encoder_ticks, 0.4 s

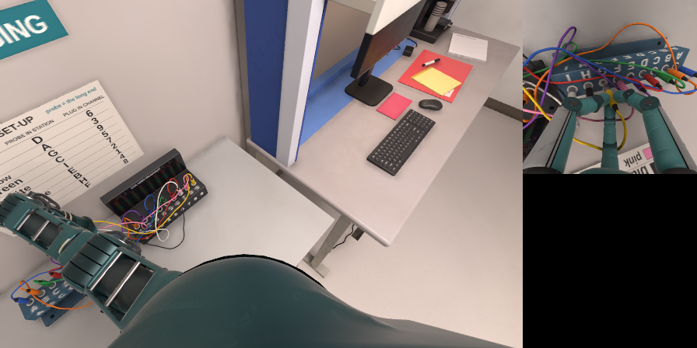R joints -52 52 39 -13 -107 -39, 417 449 1003, 1 34 -94, 1 94 34, 6, tips 0 -8 151, 13 7 152, -9 5 152. Torso joints 825. Base. Camera 99 -15 1708, 55 -11 -83, -20 -98 0
1451,2636,2494,1905,836,1607,6,0,-8,151,13,7,152,-9,5,152,825,0,0,2048

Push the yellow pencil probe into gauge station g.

1450,2686,2331,1910,941,1631,37,0,19,131,-24,-15,120,28,-16,118,824,0,0,2048
